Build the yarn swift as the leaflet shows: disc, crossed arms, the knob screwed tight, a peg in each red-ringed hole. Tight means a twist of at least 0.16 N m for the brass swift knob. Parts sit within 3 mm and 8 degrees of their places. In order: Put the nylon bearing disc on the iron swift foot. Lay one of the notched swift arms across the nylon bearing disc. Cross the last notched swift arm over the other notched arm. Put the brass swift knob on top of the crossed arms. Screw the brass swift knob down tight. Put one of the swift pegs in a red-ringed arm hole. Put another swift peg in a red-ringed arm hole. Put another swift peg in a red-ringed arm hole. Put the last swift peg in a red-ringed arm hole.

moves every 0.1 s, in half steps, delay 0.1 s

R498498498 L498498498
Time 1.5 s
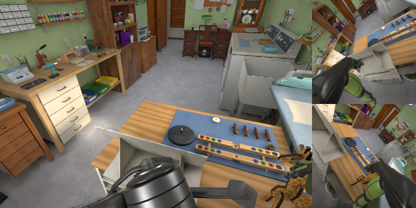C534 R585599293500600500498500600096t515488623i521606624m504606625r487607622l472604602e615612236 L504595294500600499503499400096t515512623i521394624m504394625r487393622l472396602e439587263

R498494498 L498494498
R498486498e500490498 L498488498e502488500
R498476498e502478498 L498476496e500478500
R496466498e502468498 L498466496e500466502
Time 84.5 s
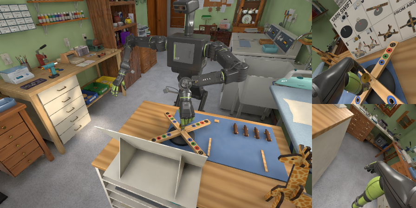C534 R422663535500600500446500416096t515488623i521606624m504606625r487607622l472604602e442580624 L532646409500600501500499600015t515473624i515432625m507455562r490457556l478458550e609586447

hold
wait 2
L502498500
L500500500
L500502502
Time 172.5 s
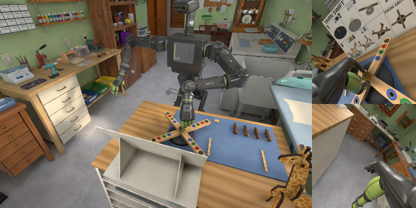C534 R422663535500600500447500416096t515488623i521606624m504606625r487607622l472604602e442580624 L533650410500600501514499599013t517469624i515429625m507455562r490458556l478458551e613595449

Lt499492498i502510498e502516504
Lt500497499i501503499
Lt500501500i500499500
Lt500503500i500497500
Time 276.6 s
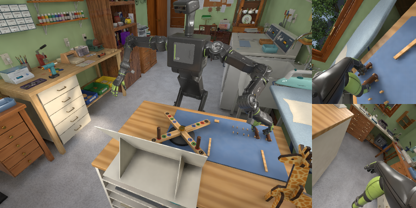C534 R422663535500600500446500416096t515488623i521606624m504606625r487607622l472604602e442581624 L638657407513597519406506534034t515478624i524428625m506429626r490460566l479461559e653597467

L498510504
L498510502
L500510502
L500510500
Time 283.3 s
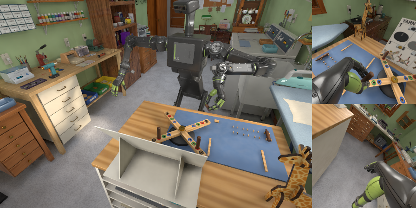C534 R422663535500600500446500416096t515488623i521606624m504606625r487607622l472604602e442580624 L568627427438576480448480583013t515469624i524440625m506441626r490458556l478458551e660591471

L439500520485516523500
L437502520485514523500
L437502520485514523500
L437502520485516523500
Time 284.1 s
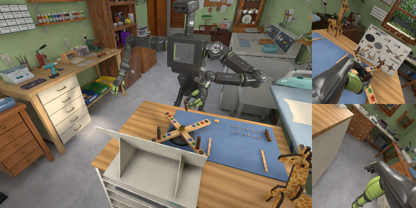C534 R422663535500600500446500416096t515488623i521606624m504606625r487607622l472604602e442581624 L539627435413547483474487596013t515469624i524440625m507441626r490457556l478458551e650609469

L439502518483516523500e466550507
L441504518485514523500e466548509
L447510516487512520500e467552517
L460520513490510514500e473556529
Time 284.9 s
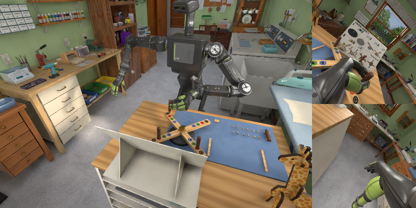C534 R422663535500600500447500416096t515488623i521606624m504606625r487607622l472604602e442581624 L519634441403523492492500600013t515469624i524440625m507441626r490457556l478458551e638631477

hold
hold
L502498500
hold
L502500500
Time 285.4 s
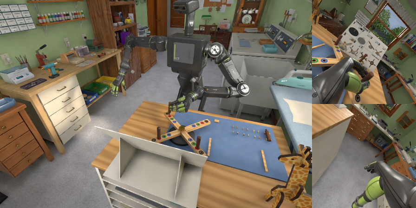C534 R422663535500600500446500416096t515488623i521606624m504606625r487607622l472604602e442581624 L519636441403523492492499600013t515469624i524440625m507441626r490457556l478458551e638633479

L502502500
L502506500500500498500
L502508500500500496500
L502506500500500496500
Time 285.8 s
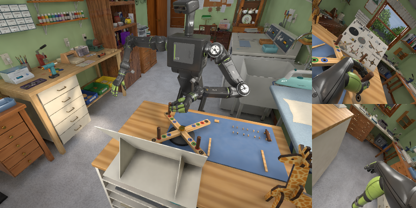C534 R422663535500600500446500416096t515488623i521606624m504606625r487607622l472604602e442581624 L519637441403523492492500600013t515469624i524440625m507441626r490457556l478458551e638633479

L502504500500500496500
L502502500
hold
hold
hold
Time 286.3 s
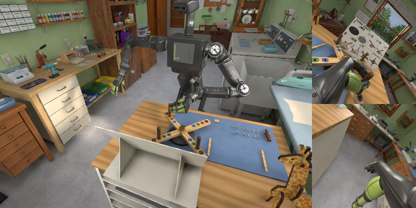C534 R422663535500600500446500416096t515488623i521606624m504606625r487607622l472604602e442581624 L519639441404526492492500600013t515469624i524440625m507441626r490457556l478458551e638633479

L504500502
hold
L504502502
L504504500
L504506500
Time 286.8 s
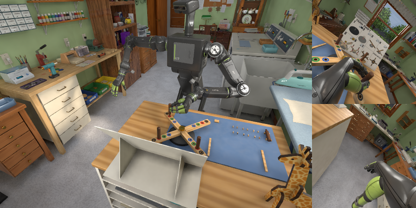C534 R422663535500600500446500416096t515488623i521606624m504606625r487607622l472604602e442581624 L519639441404526492492500600013t515469624i524440625m507441626r490457556l478458551e638633479

L502506500
L502506500
L502504500
L502504502
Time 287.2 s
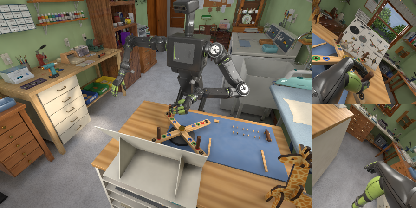C534 R422663535500600500446500416096t515488623i521606624m504606625r487607622l472604602e442581624 L519641441404526492492500600013t515469624i524440625m507441626r490457556l478458551e638634480

L502506502
L502506500
L502504500
L502504500
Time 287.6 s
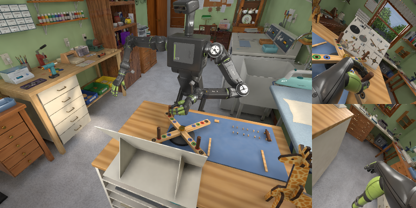C534 R422663535500600500446500416096t515488623i521606624m504606625r487607622l472604602e442581624 L519642441404526492492500600013t515469624i524440625m507441626r490457556l478458551e638634481

L504506500
L504504500
L502502500
L502502500
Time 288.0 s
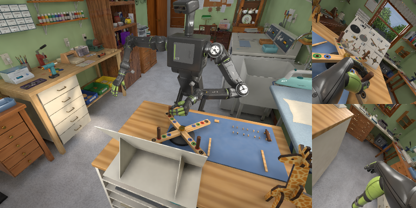C534 R422663535500600500446500416096t515488623i521606624m504606625r487607622l472604602e442581624 L519643441404526492492500600013t515469624i524440625m507441626r490457556l478458551e638635482

hold
L504502500
hold
hold
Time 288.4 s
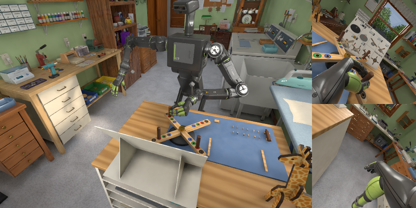C534 R422663535500600499446500416096t515488623i521606624m504606625r487607622l472604602e442581624 L519644441404526492492500600013t515469624i524440625m507441626r490457556l478458551e638635482

hold
L502494500t501495499i500502500m499503499
L502492500t499500500i500501500m500501500
Lt500502500i500498500m500498500
L502496502t500504500i500496500m500496500
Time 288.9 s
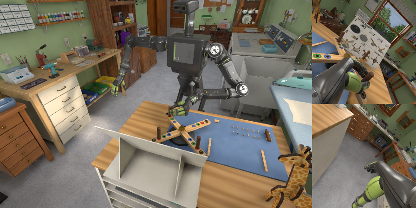C534 R422663535500600500446500416096t515488623i521606624m504606625r487607622l472604602e442581624 L519643441404526492492500600015t515470625i524440626m507440626r490457556l478458551e638635482

Lt500509500i500489500m500487499r500501502l500501501
Lt500507500m500489499r500504503l501503503
L502498500r500502506l501502505
Lm500499500r500501504
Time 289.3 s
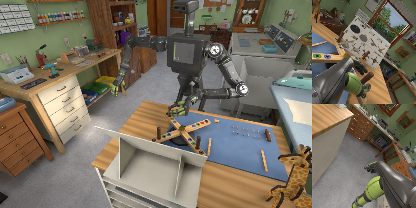C534 R422663535500600500446500416096t515488623i521606624m504606625r487607622l472604602e442581624 L519643441404526492492500600034t515478625i524430625m507429625r490460558l479461553e638635482

Lr500500503l500500502
Lt500499500r500500502l500500502
Lt500499500r500500502
Lr500500502l500500502
Lr500500502l500500502
Lr500500502
L504496500r500500502
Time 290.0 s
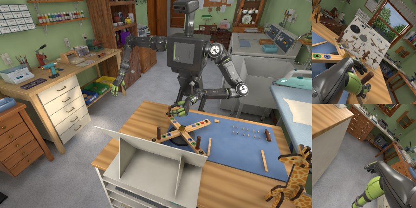C534 R422663535500600500446500416096t515488623i521606624m504606625r487607622l472604602e442581624 L519643441404526492492500600034t515478625i524429625m507429625r490460565l478461559e638635482

L508486500
L514472500
L518458501e519470479
L524446503
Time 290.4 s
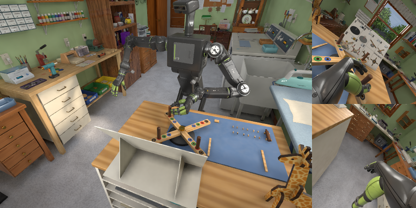C534 R422663535500600500446500416096t515488623i521606624m504606625r487607622l472604602e442581624 L521639441404526492491500600034t515478625i524429625m507429625r490460566l478461559e639634481

L532436503502500498500
L542434501504498496500
L556450492508492490500
L566472486511488484500
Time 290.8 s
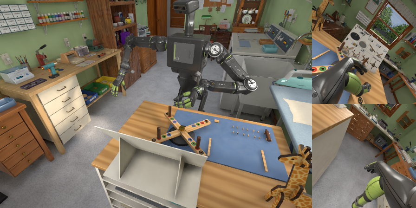C534 R422663535500600500446500416096t515488623i521606624m504606625r487607622l472604602e442581624 L527628441404528492491498600034t515478625i524429625m507429625r490460566l478461559e646624476

L571486482513486480500e544424487
L573492477515484477500
L573492477517484477500
L573492477517484477500
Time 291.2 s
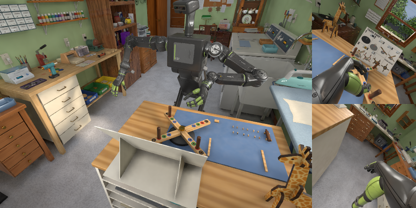C534 R422663535500600500446500416096t515488623i521606624m504606625r487607622l472604602e442581624 L542625437411542485480491597034t515478625i524429625m507429625r490460566l478461559e655609473

L573492477515484477500
L571492478515484477500
L569492476515484477500
L571492476517484475500
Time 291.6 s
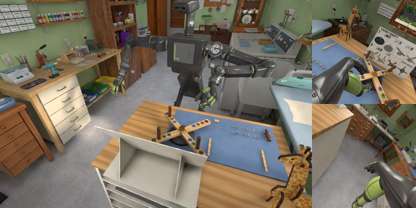C534 R422663535500600499446500416096t515488623i521606624m504606625r487607622l472604602e442581624 L559624431422560481464483592034t515478625i524429625m507429625r490460566l478461559e662593475

L573490477517484475500
L573492479515484477500
L571494478515484477500
L569494478515484477500
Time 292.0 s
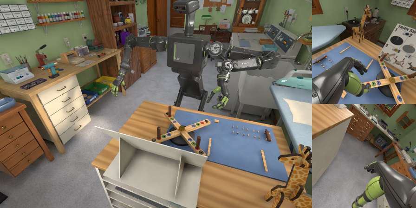C534 R422663535500600500446500416096t515488623i521606624m504606625r487607622l472604602e442581624 L575623426436575480450480585034t515478625i524429625m507429625r490460566l478461559e667582478

L569496478515484477500
L571502478517484477500
L571510478517484475500
L571516478515484475500
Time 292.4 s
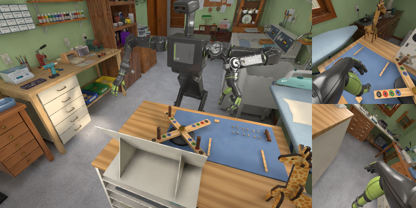C534 R422663535500600500446500416096t515488623i521606624m504606625r487607622l472604602e442581624 L591624421452586484437479575034t515478625i524429625m507429625r490460566l478461559e668577480

L569520476515484477500
L569522476515484477500
L569522476515484477500
L571522476515484475500
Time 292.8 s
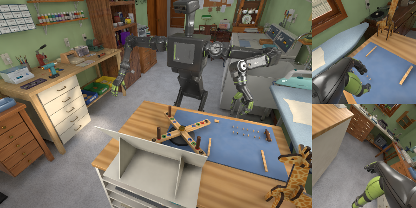C534 R422663535500600500446500416096t515488623i521606624m504606625r487607622l472604602e442581624 L605628417467594489427482566034t515478625i524429625m507429625r490460566l478461559e668578480

L571520476515482475500
L571520476515482477500
L569522476515484477500
L569522476515484475500
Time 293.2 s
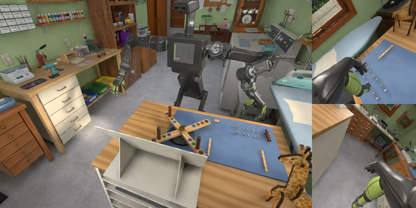C534 R422663535500600500446500416096t515488623i521606624m504606625r487607622l472604602e442581624 L623634411486599498416489553034t515478625i524429625m507429625r490460566l478461559e666583477

L569522476515484475500
L571520476515484477500
L571522476515484475500
L567524476515484477500e473524477
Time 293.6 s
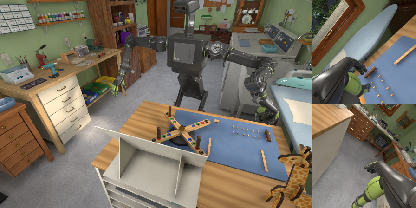C534 R422663535500600500446500416096t515488623i521606624m504606625r487607622l472604602e442581624 L638639406502599510409498542034t515478625i524429625m507429625r490460566l478461559e662590474

L555538480511488482500e475524481
L543548483508492486500e480526487
L526556491504496492500
L512552498500498496500
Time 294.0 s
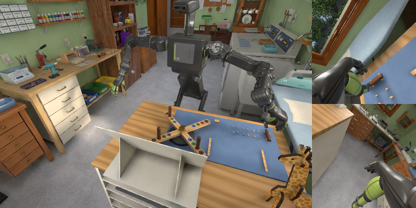C534 R422663535500600500446500416096t515488623i521606624m504606625r487607622l472604602e442581624 L650648402513597519406506535034t515478625i524429625m507429625r490460566l478461559e657596470

L504542502
L502528502
L500514500
hold
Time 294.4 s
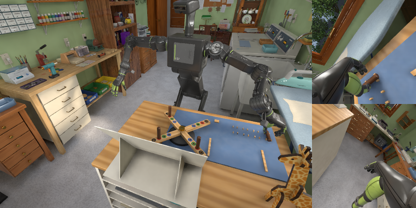C534 R422663535500600500446500416096t515488623i521606624m504606625r487607622l472604602e442581624 L651656402514597519406507534034t515478625i524429625m507429625r490460566l478461559e656599469

L500498502
hold
hold
L500502502
L500508502
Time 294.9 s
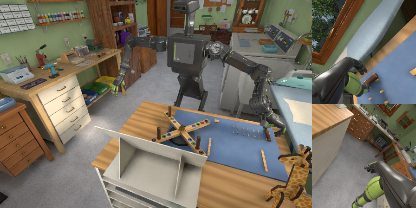C534 R422663535500600500446500416096t515488623i521606624m504606625r487607622l472604602e442581624 L651656402514597519406507534034t515478625i524429625m507429625r490460566l478461559e656599469

L498510502
L500510504
L500510504
L500508504
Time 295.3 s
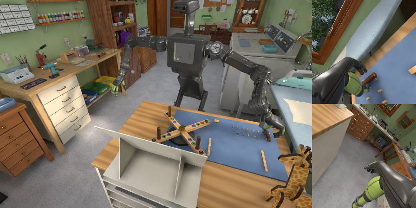C534 R422663535500600500446500416096t515488623i521606624m504606625r487607622l472604602e442581624 L651659402514597519406507534034t515478625i524429625m507429625r490460566l478461559e655600469

L500508502
L502510502
L502508502
L500506500
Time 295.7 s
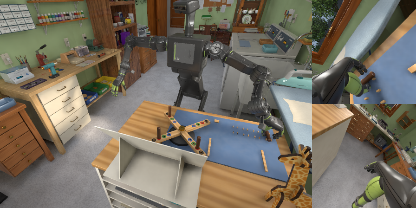C534 R422663535500600500446500416096t515488623i521606624m504606625r487607622l472604602e442581624 L651661403514597519406507534034t515478625i524429625m507429625r490460566l478461559e655601470

L500504500
L500502502
hold
L500498502
hold
Lt500501500
hold
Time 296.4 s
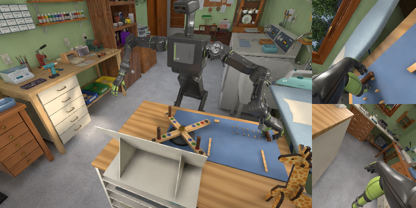C534 R422663535500600500446500416096t515488623i521606624m504606625r487607622l472604602e442581624 L651662402514597519406507534034t515477625i524429625m507429625r490460566l478461559e655602470

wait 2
Lt500495500i500505500m500505500
hold
Lt500495500i500506500m500505500
Lt500495500i500506500m500505500
Lt500495500i500506500m500505500
